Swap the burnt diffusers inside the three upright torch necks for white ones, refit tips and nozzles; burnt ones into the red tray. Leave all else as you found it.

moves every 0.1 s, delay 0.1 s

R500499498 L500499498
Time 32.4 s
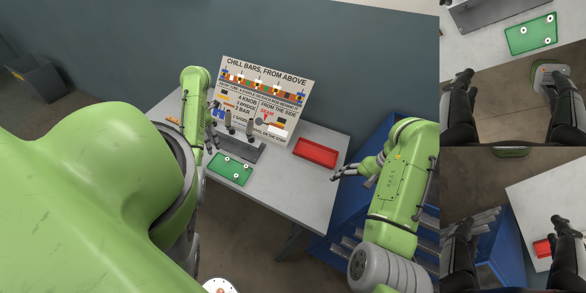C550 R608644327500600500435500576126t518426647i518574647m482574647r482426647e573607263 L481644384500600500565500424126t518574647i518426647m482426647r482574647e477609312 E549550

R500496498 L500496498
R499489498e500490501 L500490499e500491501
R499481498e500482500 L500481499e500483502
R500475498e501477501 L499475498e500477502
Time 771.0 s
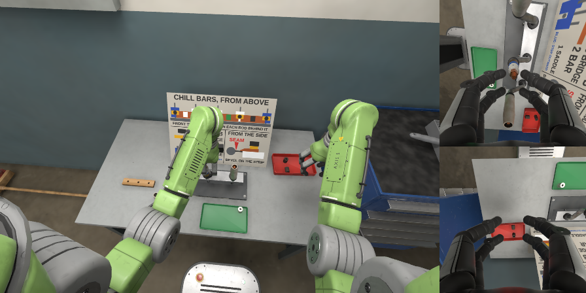C555 R578650334500600501400499508035t518474646i518526646m482526646r482475646e555609263 L490665345500600499499501600024t518520646i518481647m482480646r482520646e461619276 E505555

L499499502500481500500
L499499503501481500500
L499500503500481500500
L498500502500481500500
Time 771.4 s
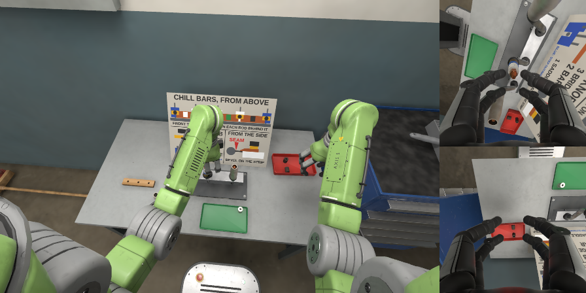C555 R578650334500600501400499508035t518474646i518526646m482526646r482475646e555609263 L490665347500600500470500595024t518520646i518481647m482480646r482520646e461621277 E505555

L498500502500480500500
L498499502500481500500
L498499502500481500500
L497499501500481500500
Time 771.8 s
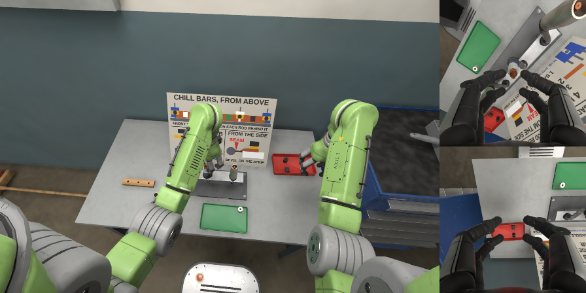C555 R578650334500600501400499508035t518474646i518526646m482526646r482475646e555609263 L489665349500600500443500582024t518520646i518481647m482480646r482520646e461622279 E505555

L497499501500481500500
L497499501501481500500
L497500501500480500500
L497499501500480500500
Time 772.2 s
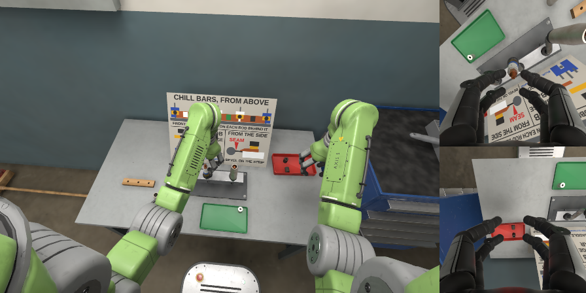C555 R578650334500600501400499508035t518474646i518526646m482526646r482475646e555609263 L488665349500600500421500562024t518520646i518481647m482480646r482520646e461623280 E505555

L497499501500481500500
L497499501500481500500
L496500500500481500500
L496500500500481500500
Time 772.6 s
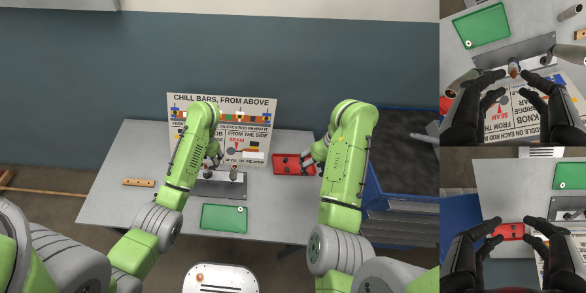C555 R578650334500600501400499508035t518474646i518526646m482526646r482475646e555609263 L487665350500600500407500536024t518520646i518481647m482480646r482520646e461624281 E505555

L497499500500481500500
L497499500500481500500
L496500499500481500500
L496499499501481500500
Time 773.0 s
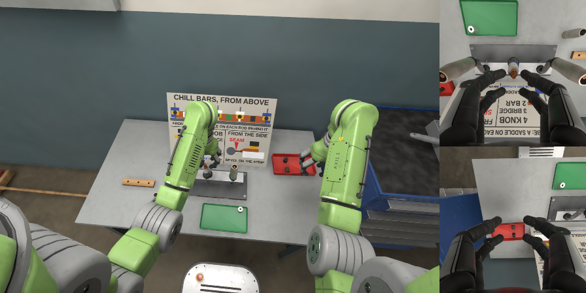C555 R578650334500600501400499508035t518474646i518526646m482526646r482475646e555609263 L486665351500600499400500507024t518520646i518481647m482480646r482520646e461625281 E505555

L497499499500480500500
L497500499500480500500
L496499499500481500500e499497499
L496499498500481500500e498496498
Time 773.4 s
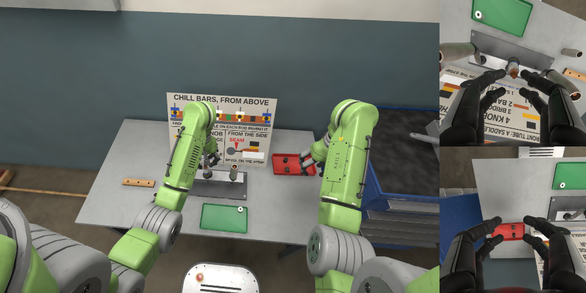C555 R578650334500600501400499508035t518474646i518526646m482526646r482475646e555609263 L484665351500600500403500477024t518520646i518481647m482480646r482520646e461627281 E505555

L496499498500481500500e499499498
L497500497500481500500e499501499
L497499498500481500500
L497499498500481500500
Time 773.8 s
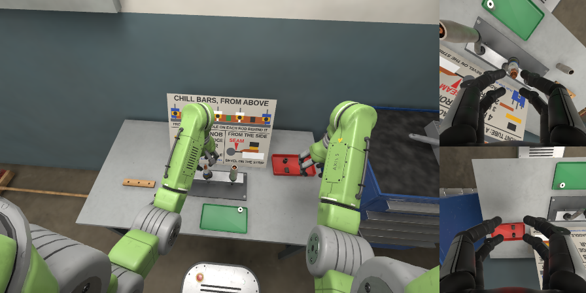C555 R578652334500600501400499508035t518474646i518526646m482526646r482475646e555610263 L483666350500600500413500450024t518520646i518481647m482480646r482520646e460627280 E505555

L497499498500481500500
L497499497500481500500
L497499497500481500500
L497499497500481500500
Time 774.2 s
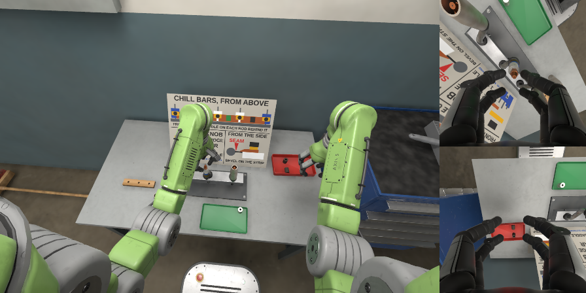C555 R578652334500600501400499508035t518474646i518526646m482526646r482475646e555610263 L482666350500600500431500427024t518520646i518481647m482480646r482520646e460628280 E505555

L497499497500481500500
L498499497500480500500
L498500496500480500500
L498500496500481500500
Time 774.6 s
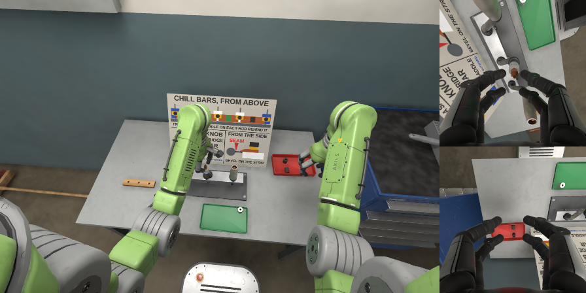C555 R578652334500600501400499508035t518474646i518526646m482526646r482475646e555610263 L481666349500600500456500410024t518520646i518481647m482480646r482520646e459630279 E505555

L498499496500481500500
L499499496500481500500
L499500496500481500500
L499499496500481500500
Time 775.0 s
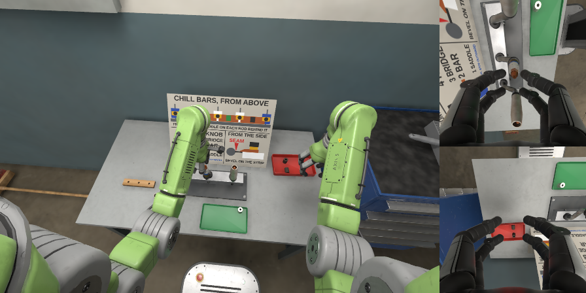C555 R578652334500600501400499508035t518474646i518526646m482526646r482475646e555610263 L480666347500600500484500401024t518520646i518481647m482480646r482520646e459631278 E505555

L499500496500481500500
L500500496500481500500
L501499496500481500500
L500499496500481500500
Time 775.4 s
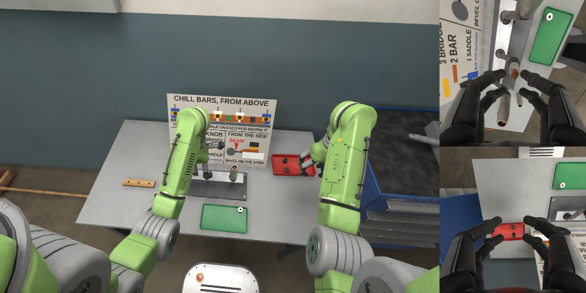C555 R578652334500600501400499508035t518474646i518526646m482526646r482475646e555610263 L480666346500600500514500401024t518520646i518481647m482480646r482520646e459632277 E505555

L500500496500481500500
L500500496500485500500
L500500497500489500500
hold
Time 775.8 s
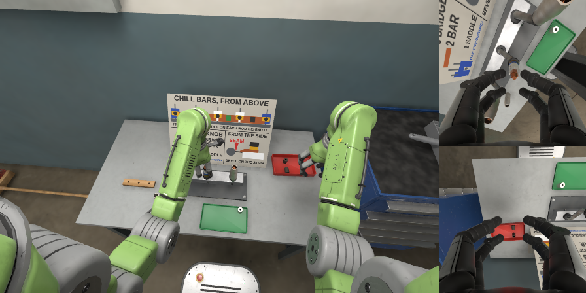C555 R578652334500600501400499508035t518474646i518526646m482526646r482475646e555610263 L480666345500600500538500408024t518520646i518481647m482480646r482520646e458632276 E505555

hold
hold
L499498499
L500498498t500498500i500503500m500502500r500498500
Li500503499m500503499r500497499
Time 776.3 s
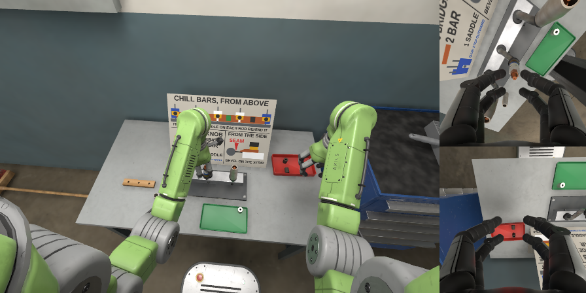C555 R578652334500600501400499508035t518474646i518526646m482526646r482475646e555610263 L480666345500600500541500409024t518520646i518481647m482480646r482520646e458632276 E505555

L500499498t500493498i500511497m500510497r500490497
Lt500497500i500502500m500503500r500498500
Lt500495498i500506498m500506498r500494498
Lt500491497i500513495m500512496r500488496
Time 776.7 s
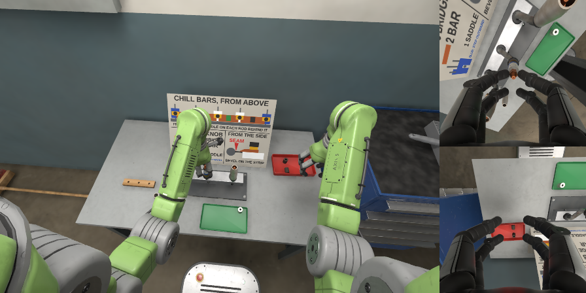C555 R578652334500600501400499508035t518474646i518526646m482526646r482475646e555610263 L481666344500600500541500409013t518515646i518487645m482486645r482514645e458631276 E505555

Lt500487494i500520491m500518492r500481492
hold
Lt500486494i500520491m500512494r500488494
Lm500512495
Lr500489495
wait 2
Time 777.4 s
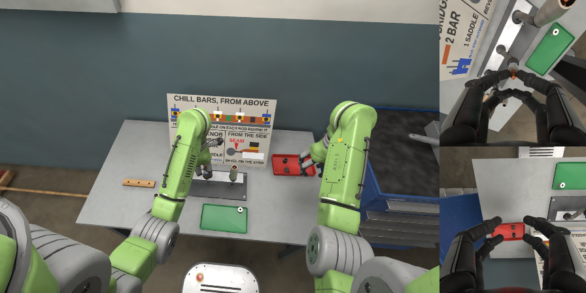C555 R578652334500600501400499508035t518474646i518526646m482526646r482475646e555610263 L480666344500600500540500409008t518513645i518489645m482495643r482506643e458631276 E505555

hold
L499499499500504500500
Re500501501 L499499500500508500500e500495500
L498499501500513500500
L498499502501518500500
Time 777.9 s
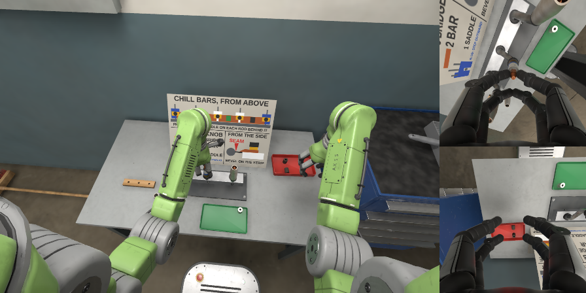C555 R578652334500600501400500508035t518474646i518526646m482526646r482475646e555611263 L480667345500600500533500405008t518513645i518489645m482495643r482506643e458631276 E505555

L498499502501520500500
L499499502500519500500
L499499502500519500500
L498499502500520500500
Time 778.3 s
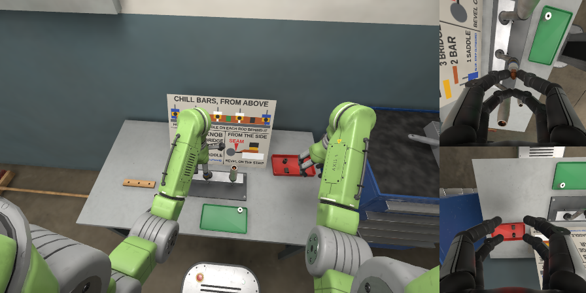C555 R578652334500600501400499508035t518474646i518526646m482526646r482475646e555611263 L480667346500600500504500400008t518513645i518489645m482495643r482506643e458630276 E505555

L499499502500520500500
L499499502500519500500
L499499502500519500500
L500499502500519500500
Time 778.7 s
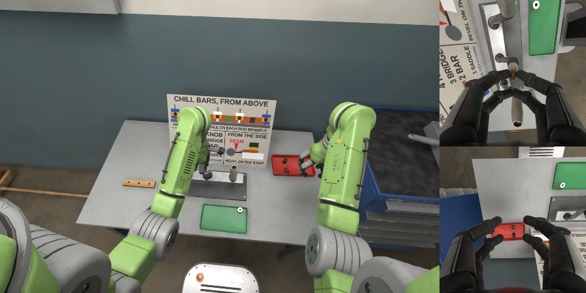C555 R578652334499600501400499508035t518474646i518526646m482526646r482475646e555611263 L480667347500600500475500403008t518513645i518489645m482495643r482506643e458629277 E505555

L500499502501519499500
L500499502501520499500
L500499501500520500500
L501499501500519500500
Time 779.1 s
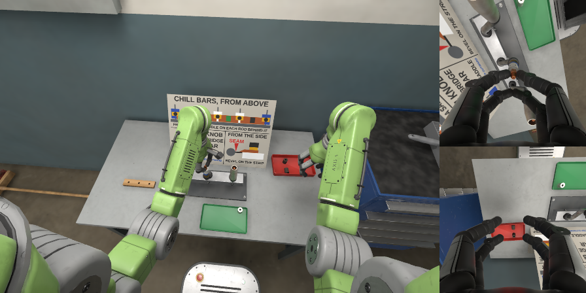C555 R578652334500600501400499508035t518474646i518526646m482526646r482475646e555611263 L481667349500600500447500415008t518513645i518489645m482495643r482506643e459628278 E505555

L501499501500519500500
L501499501500520500500
L501500502500520500500
L501500502500519500500
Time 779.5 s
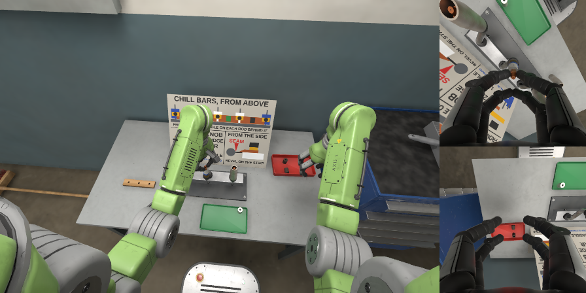C555 R578652334500600501400499508035t518474646i518526646m482526646r482475646e555611263 L482667349500600500425500434008t518513645i518489645m482495643r482506643e459626279 E505555

L501499501500519500500
L502499501500519500500
L502500501501519500500
L502500501501519500500
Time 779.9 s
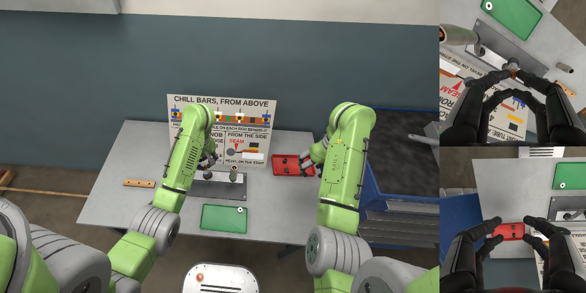C555 R578652334500600501400499508035t518474646i518526646m482526646r482475646e555611263 L483667350500600500409500459008t519513645i518489645m482495643r482506643e460625280 E505555

L502500500500519500500
L502500500500519500500
L502500500500520500500
L502500500500520500500
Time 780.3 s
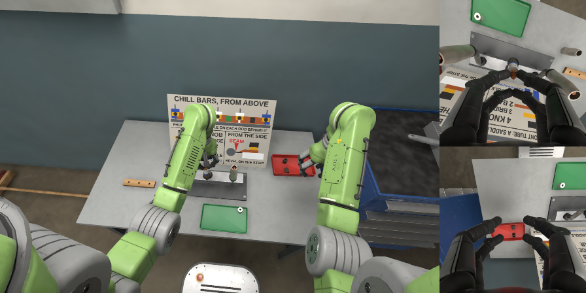C555 R578652334500600501400499508035t518474646i518526646m482526646r482475646e555611264 L485667351500600500401500487008t519513645i518489645m482495643r482506643e460624280 E505555

L502499500500519500500
L502499499500519500500
L502499499500519499500
L502499499500519499500
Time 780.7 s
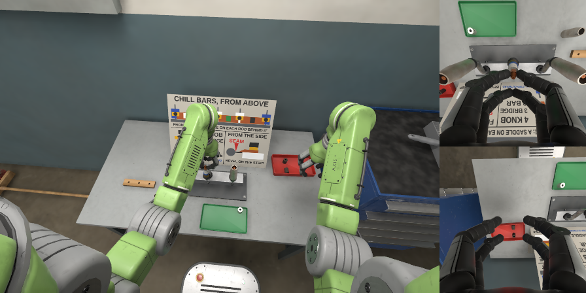C555 R578652334500600501400499508035t518474646i518526646m482526646r482475646e555611264 L486667350500600500401500517008t519513645i518489645m482495643r482506643e460623280 E505555

L502499499501520500500
L502499498501520500500
L502499498500519500500
L502499498500519500500
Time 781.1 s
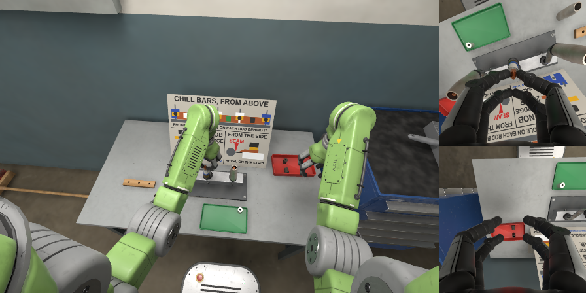C555 R578652334500600501400499508035t518474646i518526646m482526646r482475646e555611264 L487667350500600500411500545008t518513645i518489645m482495643r482506643e461622279 E505555

L502499498500519500500
L502499497500519500500
L502499497500520500500
L502500497500520500500
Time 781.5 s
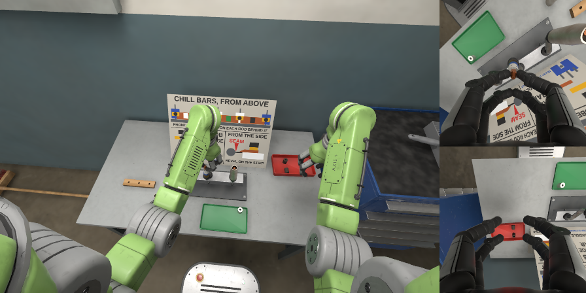C555 R578652334500600501400499508035t518474646i518526646m482526646r482475646e556611263 L488667349500600500428500569008t518513645i518489645m482495643r482506643e461620279 E505555

L501499497500519500500
L501499497500519500500
L501499497500520500500
L501499497500519500500
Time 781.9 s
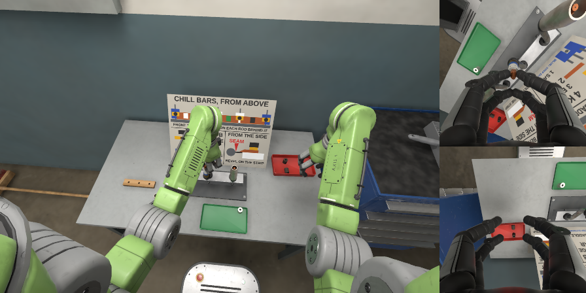C555 R578652334500600501400499508035t518474646i518526646m482526646r482475646e555611263 L489667348500600500451500587008t518513645i518489645m482495643r482506643e461619278 E505555

L501500497500519500500
L501500497500519500500
L501500496500519500500
L501500496500519500500
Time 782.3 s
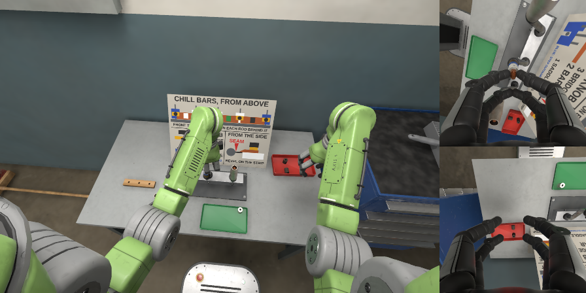C555 R578652334500600501400500508035t518474646i518526646m482526646r482475646e556611264 L489667347500600500479500598008t518513645i518489645m482495643r482506643e461618277 E505555

L500500496500520499500
L500500496500520499500t500487495i501520490r500488494
L500500496500519500500
L500500496500519500500
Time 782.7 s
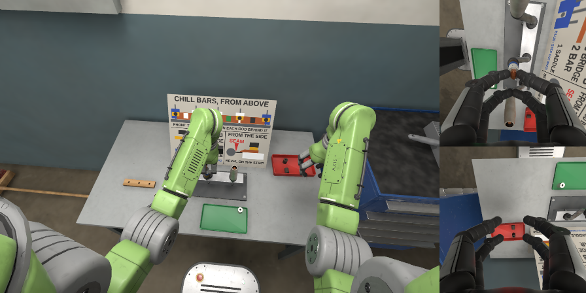C555 R578652334500600501400500508035t518474646i518526646m482526646r482475646e556611264 L490667345500600500508500600008t519513645i518489645m482495643r482506643e460617275 E505555

L499500496500519500500
L499500496500520500500
L498500496500520500500i501520490
L498500496500519500500i501520490
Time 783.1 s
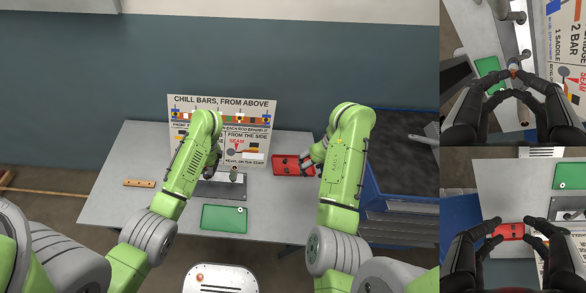C555 R578652334500600501400499508035t518474646i518526646m482526646r482475646e556611263 L489667344500600500537500593008t519513646i518489645m482495643r482506643e460616274 E505555

L498500496500519500500i501520490
L498500496500519500500i501520490
L498500496500519500500i501520490
L497499496500519500500i501520490
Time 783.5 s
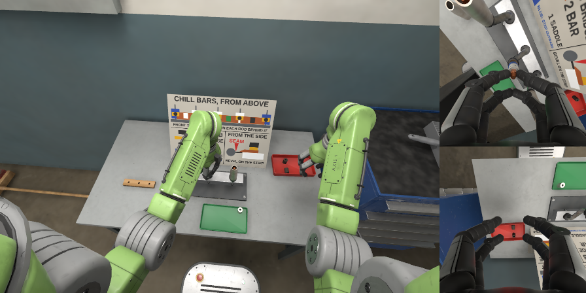C555 R578652334500600501400499508035t518474646i518526646m482526646r482475646e556611263 L488667343500600500563500578008t519513646i518489645m482495643r482506643e459615272 E505555

L497500497500519500500i502520490
L497500497500519500500i502520490
L497499497500520500500i502520490
L497500498500520500500i502520490
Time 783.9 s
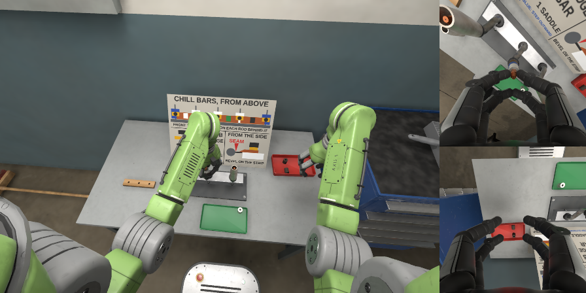C555 R578652334500600501400499508035t518474646i518526646m482526646r482475646e555611263 L487667342500600500583500556008t519513646i518489645m482495643r482506643e458614271 E505555

L497500498500519500500i502520490
L497500498500519500500i502520490
L497500498500519500500i502520490e499501500
L497500498500519500500i502520490e499501500
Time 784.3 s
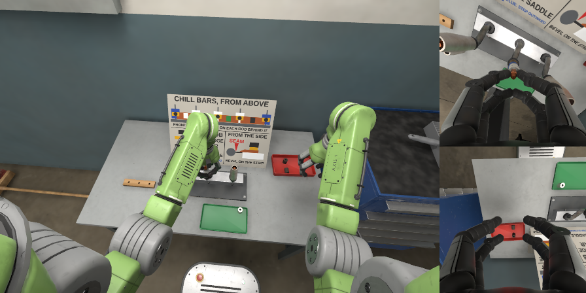C555 R578652334500600501400500508035t518474646i518526646m482526646r482475646e556611263 L486667342500600500596500529008t519513646i518489645m482495643r482506643e458613270 E505555

L497500498500519500500i502520490e499500500
L497500499500519500500i502520490e499501501
L497500499500519500500i502520490e500503501
L497500499500519500500i502520490
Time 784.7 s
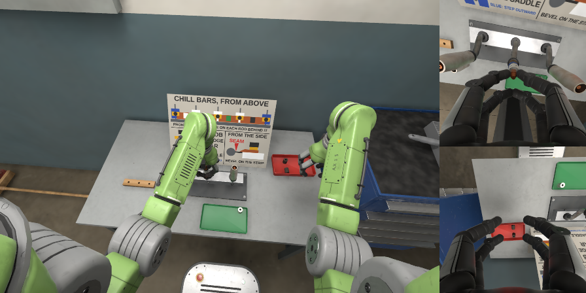C555 R578652334500600501400500508035t518474646i518526646m482526646r482475646e556611263 L485666341500600500600500501008t519513646i518489645m482495643r482506643e458613270 E505555

L497500499500516500500i502520490
L498500499500511500500i502520490
L499500499500505500500i502520490
Li502520490
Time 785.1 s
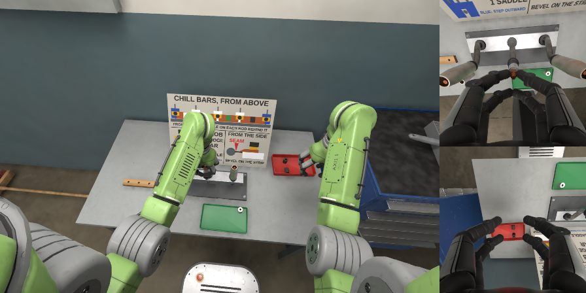C555 R578652334500600501400499508035t518474646i518526646m482526646r482475646e556611263 L484666342500600500598500480008t519513646i518489645m482495643r482506643e457613269 E505555

Li502520490
Li502520490
Li502520490
Lt499486493i502520490
Li502520490
Li502520490
Lt500490496i502515493m500509496r500491496
